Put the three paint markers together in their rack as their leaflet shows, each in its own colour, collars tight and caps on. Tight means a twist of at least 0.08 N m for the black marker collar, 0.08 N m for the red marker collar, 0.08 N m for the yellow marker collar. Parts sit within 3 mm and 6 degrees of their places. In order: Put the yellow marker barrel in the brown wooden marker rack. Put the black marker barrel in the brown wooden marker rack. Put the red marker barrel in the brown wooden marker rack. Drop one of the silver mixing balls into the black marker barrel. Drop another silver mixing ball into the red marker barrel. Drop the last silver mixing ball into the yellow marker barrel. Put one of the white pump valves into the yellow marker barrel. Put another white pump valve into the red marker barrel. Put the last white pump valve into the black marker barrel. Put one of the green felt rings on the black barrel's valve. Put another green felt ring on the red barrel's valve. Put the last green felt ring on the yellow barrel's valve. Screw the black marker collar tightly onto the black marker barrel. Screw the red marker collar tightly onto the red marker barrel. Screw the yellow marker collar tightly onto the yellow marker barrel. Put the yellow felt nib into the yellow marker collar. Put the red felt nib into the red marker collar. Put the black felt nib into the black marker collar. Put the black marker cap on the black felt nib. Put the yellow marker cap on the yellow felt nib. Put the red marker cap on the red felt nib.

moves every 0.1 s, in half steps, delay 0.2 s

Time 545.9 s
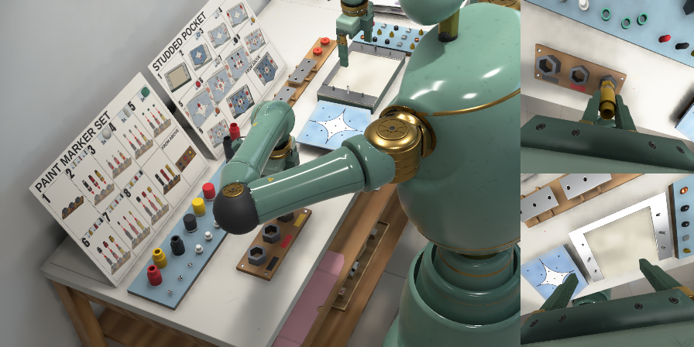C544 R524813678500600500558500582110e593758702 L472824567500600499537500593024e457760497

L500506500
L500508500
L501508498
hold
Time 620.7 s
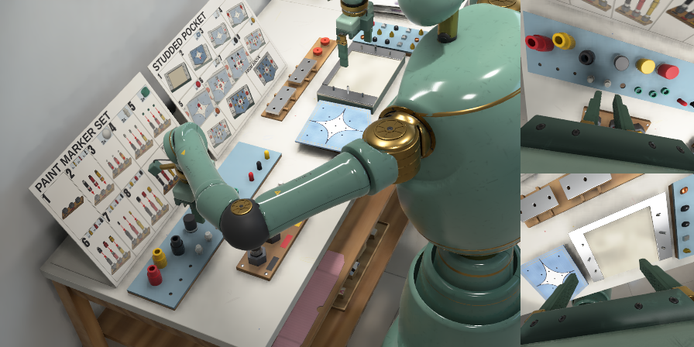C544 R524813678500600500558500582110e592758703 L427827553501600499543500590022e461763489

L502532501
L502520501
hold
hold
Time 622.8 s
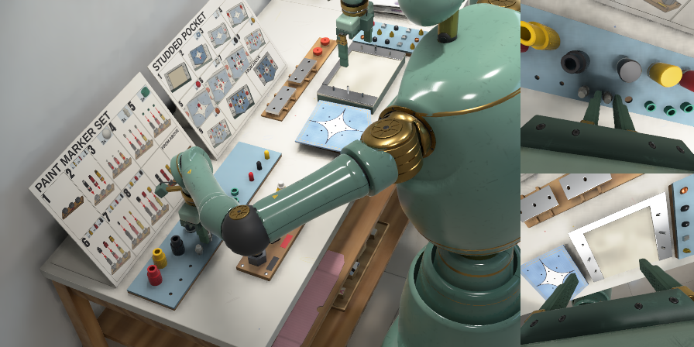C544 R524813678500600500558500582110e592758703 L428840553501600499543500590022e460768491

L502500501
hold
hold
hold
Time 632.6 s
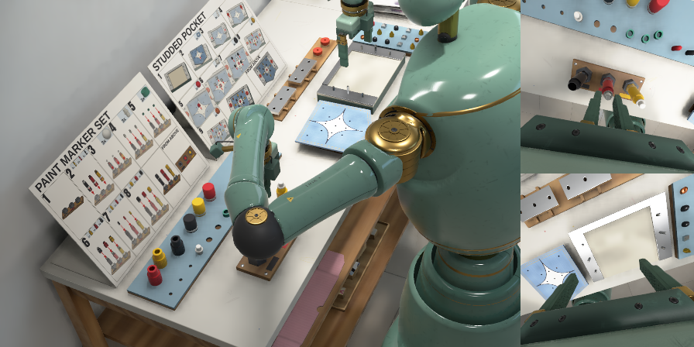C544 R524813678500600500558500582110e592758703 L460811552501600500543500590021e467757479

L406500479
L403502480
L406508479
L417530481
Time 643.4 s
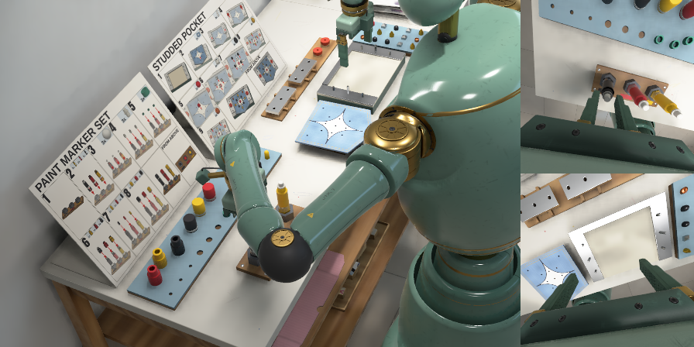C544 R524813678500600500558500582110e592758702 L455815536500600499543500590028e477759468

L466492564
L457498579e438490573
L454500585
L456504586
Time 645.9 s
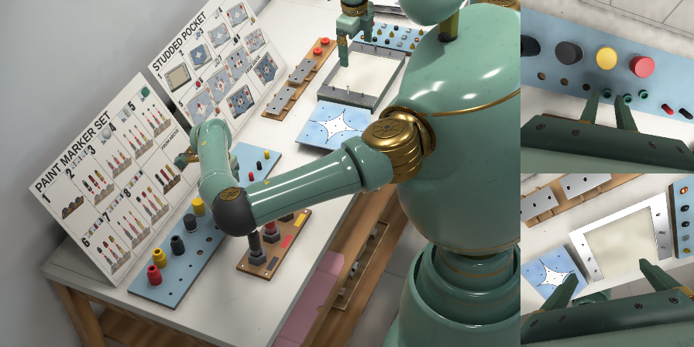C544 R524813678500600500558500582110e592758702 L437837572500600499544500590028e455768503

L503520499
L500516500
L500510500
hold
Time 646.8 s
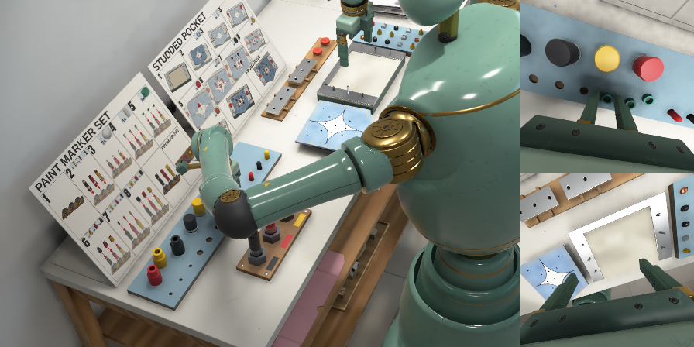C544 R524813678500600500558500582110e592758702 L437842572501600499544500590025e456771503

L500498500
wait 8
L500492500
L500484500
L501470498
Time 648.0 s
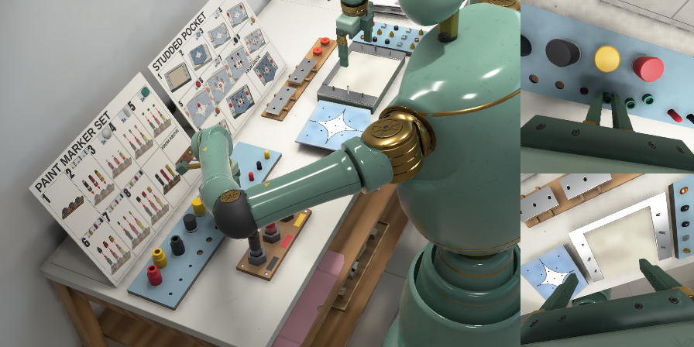C544 R524813678500600500558500582110e592758702 L437842572501600499544501590017e455770503

L501458498
L502442501
L502430501
L501422498
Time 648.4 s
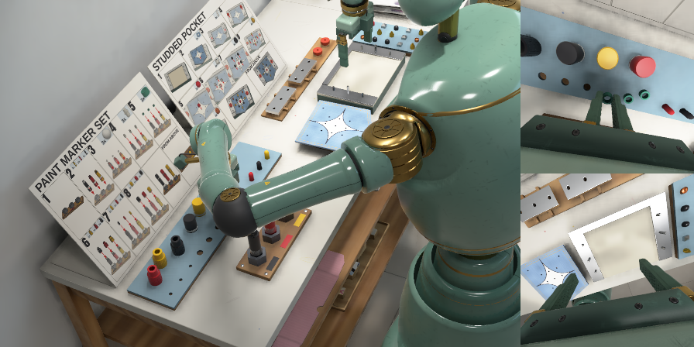C544 R524813678500600500558500582110e592758702 L437834572500600499544500590017e455766502

L503418495
L510420483
L518426469
L528446451
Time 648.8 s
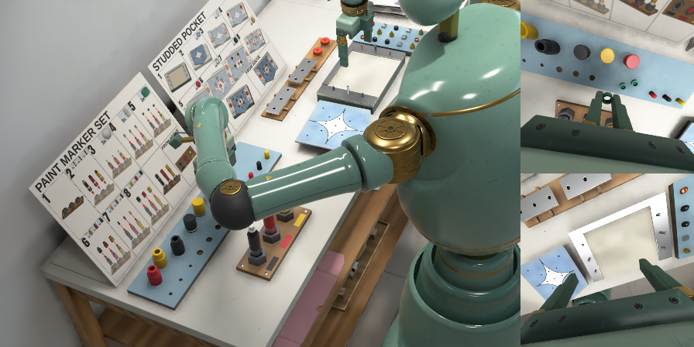C544 R524813678500600500558500582110e592758702 L438817571500600500544500590017e456759499

L535466435
L538486425
L540496421
L542498422
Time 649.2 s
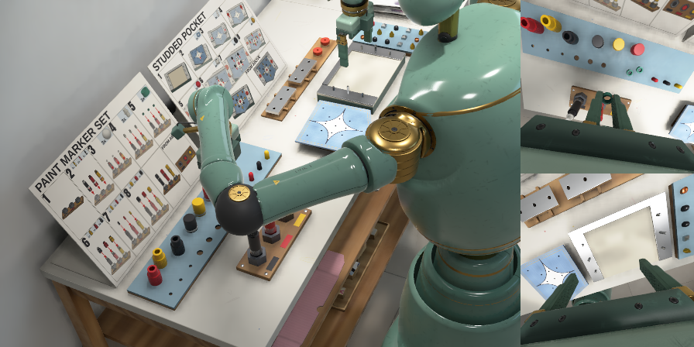C544 R524813678500600500558500582110e592758702 L444807559500600500544500590017e462756486

L542500425
L537506434
L530514448
L516522468
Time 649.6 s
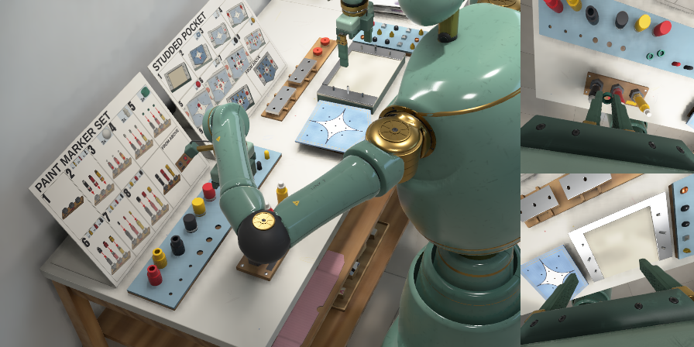C544 R524813678500600500558500582110e593758702 L453807543500600500544500590017e474758471

L509526484
L504522493
L501514498
L500506500
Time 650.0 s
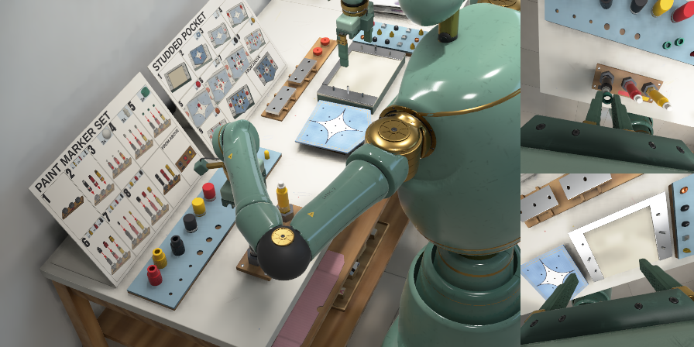C544 R524813678500600500558500582110e593758702 L456811537501600499544500590017e478759467

hold
hold
hold
hold
hold
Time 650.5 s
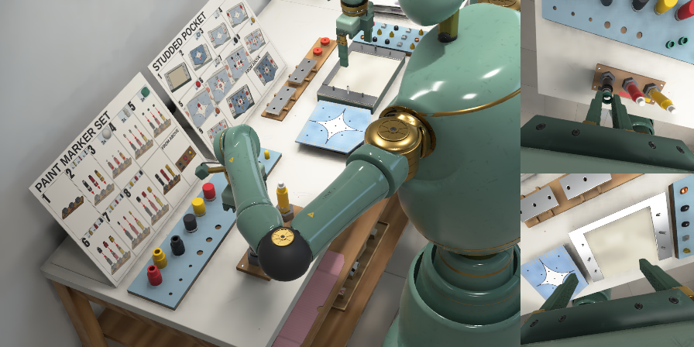C544 R524813678500600500558500582110e592758702 L456813536501600499544500590017e478759467

hold
L501500498
hold
L501500498
L501502498
L501504498
L501504498
L501504498
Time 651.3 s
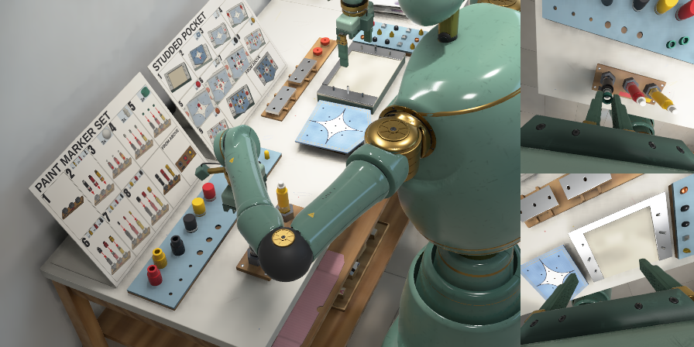C544 R524813678500600500558500582110e592758702 L456813536501600499544501590017e478759467

L503504499
L502504501
L500504500
L500506500
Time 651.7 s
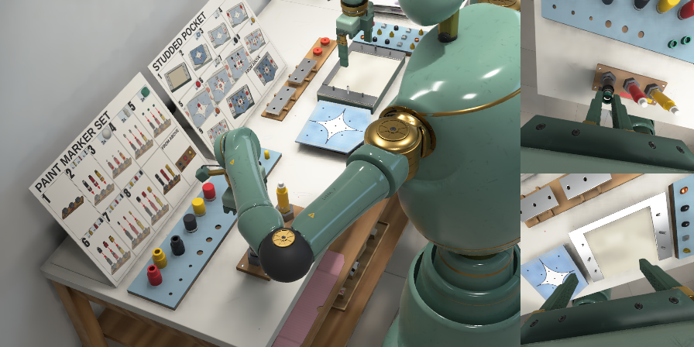C544 R524813678500600500558500582110e592758702 L456814536501600499544500590017e478759467

L501506498
L501506498
L500506500
L500504500
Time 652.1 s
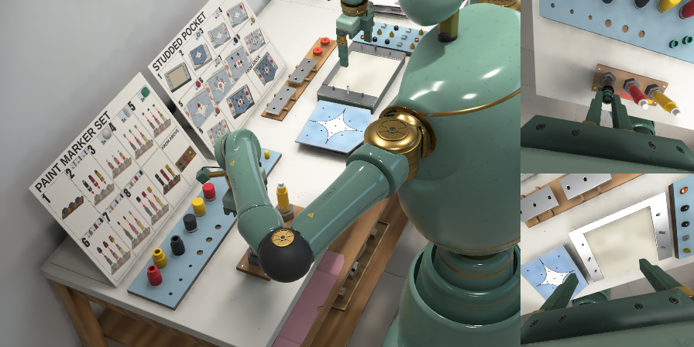C544 R524813678500600500558500582110e592758702 L456816536501600499543500590017e478759467

L500504500
hold
L503502499
hold
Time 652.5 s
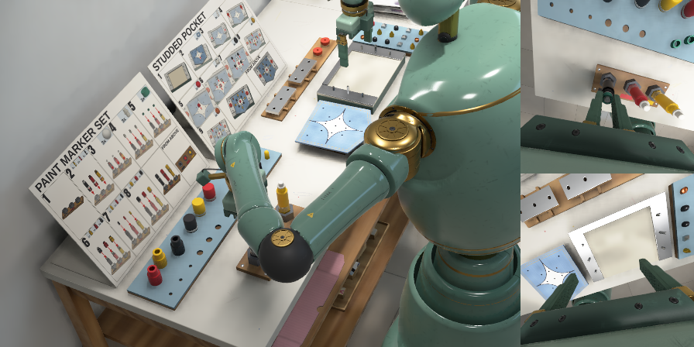C544 R524813678500600500558500582110e592758702 L456817536501600499544500590017e478759467

hold
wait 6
L500500500500500500514
L500500500500500500511
hold
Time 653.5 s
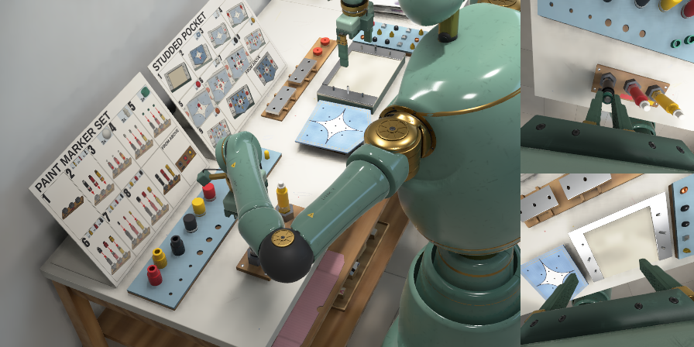C544 R524813678500600500558500582110e592758702 L456817536500600499544501590017e478759467

hold
hold
hold
L501490498
L500482500
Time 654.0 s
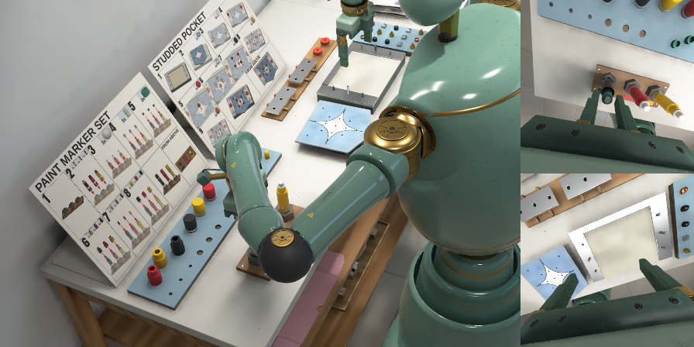C544 R524813678500600500558500582110e592758702 L456817536500600499544501590028e478759467

L499472506500502500500
L496466516500504500500
L489478540500510500500
L481492563500516500500
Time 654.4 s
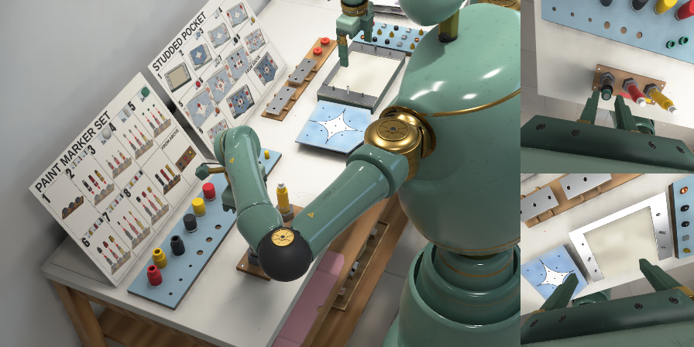C544 R524813678500600500558500582110e592758702 L455811538500600499545501589028e477759468

L474498579500520500500e440488569
L473500588500524500500
L474500591500524500500
L474502591502524501500
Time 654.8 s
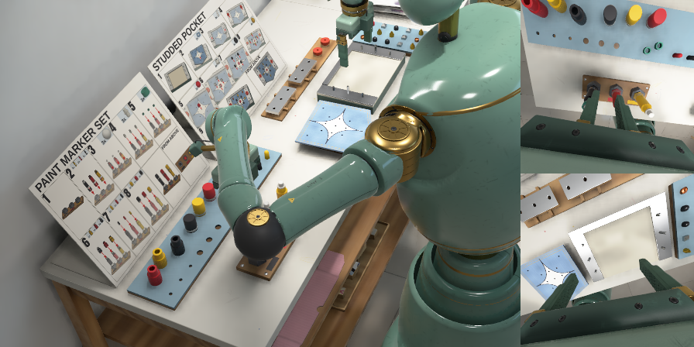C544 R524813678500600500558500582110e592758702 L450810554500600499558501582028e464757483

L475508589502524501500
L476520583502522501500
L478546568502518501500
L484570548502512501500
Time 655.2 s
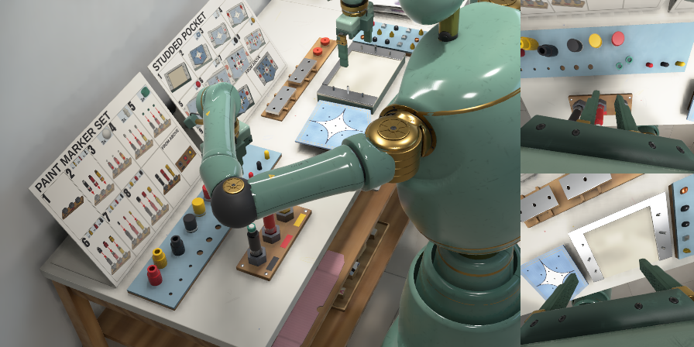C544 R524813678500600500558499582110e592758702 L444813574501600499571501570028e455758502

L492578526502506501500
L498574508
L500564500501502503500
L501550498
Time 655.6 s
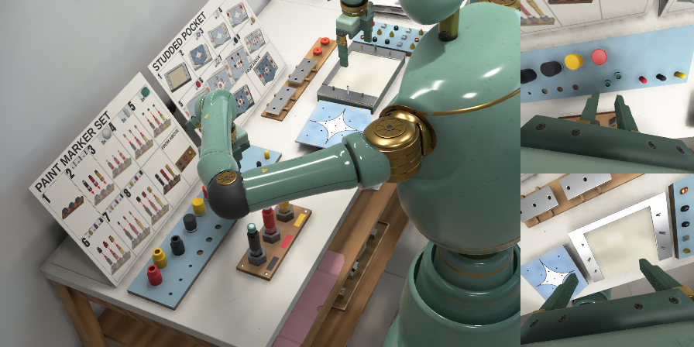C544 R524813678500600500558499582110e592758702 L442829581501600499575500566028e453766510

L503534499502500501500
L501522498
L501510498
hold
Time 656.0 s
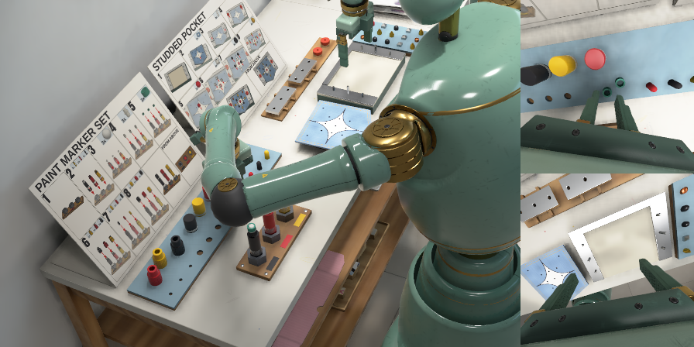C544 R524813678500600500558500582110e593758702 L442837581500600499576500565028e454770510

hold
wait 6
L500504500
L499508502
L499514502
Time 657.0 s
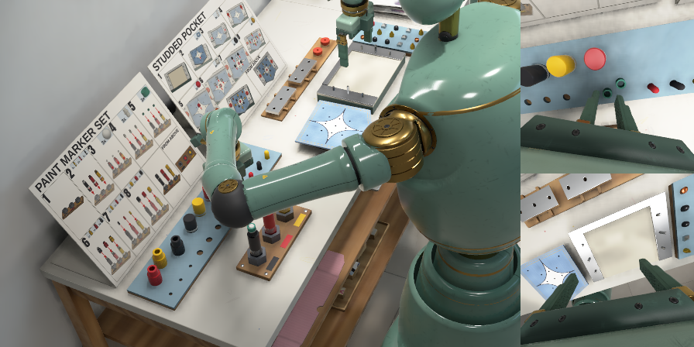C544 R524813678500600500558500582110e593758702 L442837581500600499576500565028e454771510

L500520500
L500518500
L500510500
L501504498
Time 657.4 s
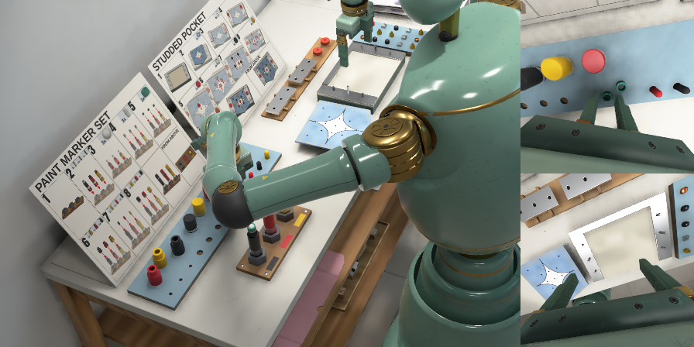C544 R524813678500600500558500582110e593758702 L442841581500600499576500565028e454772511

hold
hold
hold
L502500501500500500472
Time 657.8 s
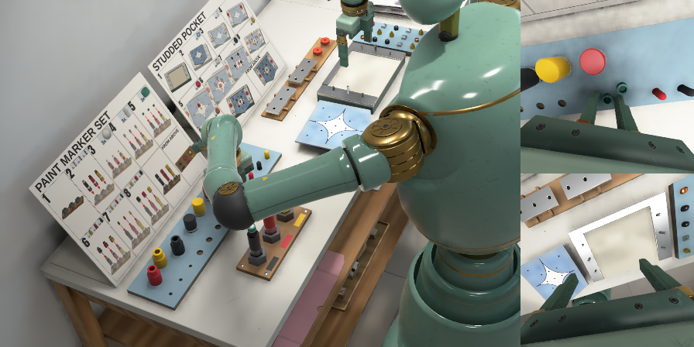C544 R524813678500600500558500582110e593758702 L442842581500600499576500565028e454773511

hold
hold
L500498500
hold
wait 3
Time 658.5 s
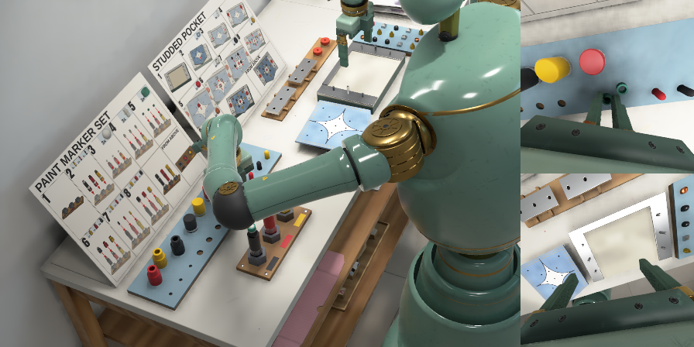C544 R524813678500600500558500582110e593758702 L442842581500600499576500565017e454773511

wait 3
L501492498
L501484498
L500472500
L500460500
L501446498
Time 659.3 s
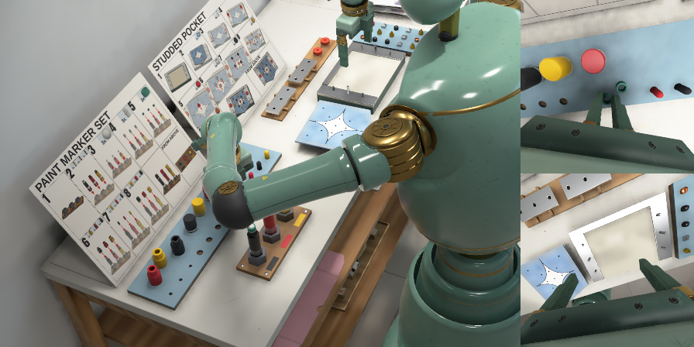C544 R524813678500600500558500582110e593758702 L442839581500600499576500565017e454771511

L501434498
L503424499
L504418498
L509420489498496499500
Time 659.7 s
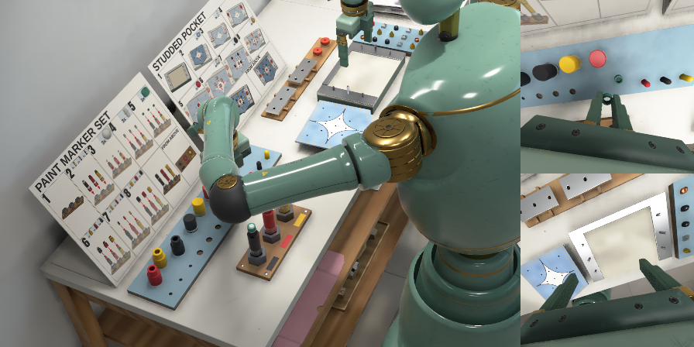C544 R524813678500600500558500582110e593758702 L442825581500600500576500565017e453764509

L517422478498490499500
L529438461500484500500
L540458445500478500500
L548480435499474497500
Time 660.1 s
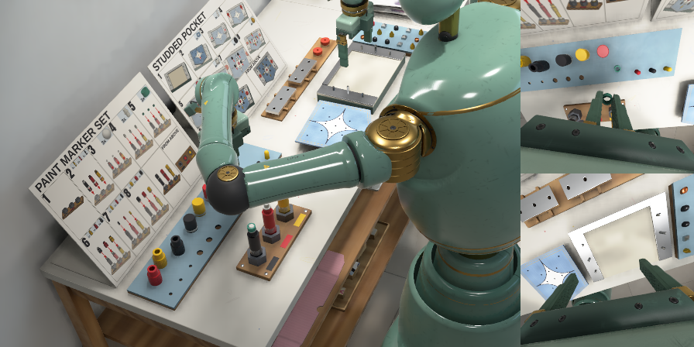C544 R524813678500600500558500582110e592758702 L446809576499600500571501570017e455756504

L552494433499474497500
L552500433498474499500
L549502434498474499500
L542508441499476497500
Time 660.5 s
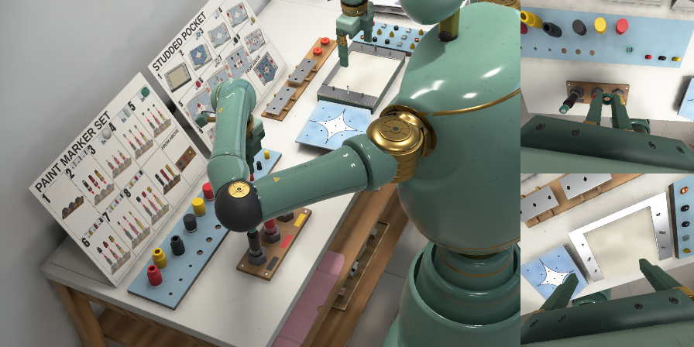C544 R524813678500600500558500582110e593758702 L456806562499600500556500583017e461754489

L534514457499482497500
L522522473498488499500
L511526488
L505522496
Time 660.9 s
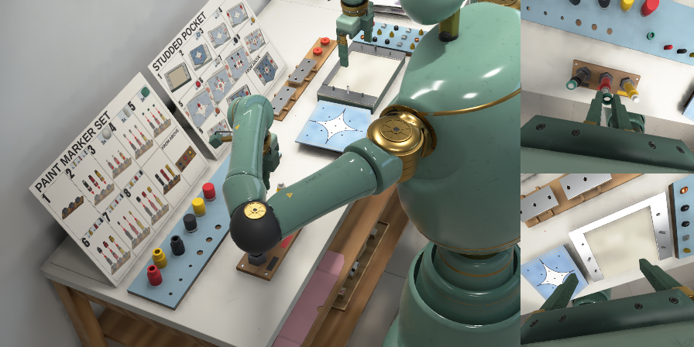C544 R524813678500600500558500582110e593758702 L463809552500600499544500590017e467756480

L501514498
L500506500
hold
hold
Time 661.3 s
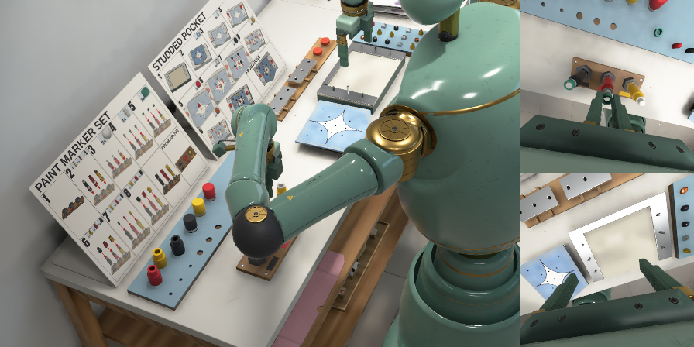C544 R524813678500600500558500582110e593758702 L464813552500600499544501590017e467757480

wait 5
L500502500
L499504502
L500504500
L500504500
L500504500
